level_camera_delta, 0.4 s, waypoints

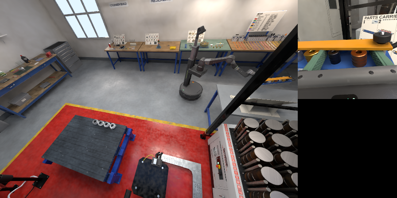R 1545 1106 1105, 29 -3 -96, -96 0 -29, 97. Base. Camera 1317, -9 77 63, 99 11 0

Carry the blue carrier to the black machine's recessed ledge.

R501483499496500482505 B447434501
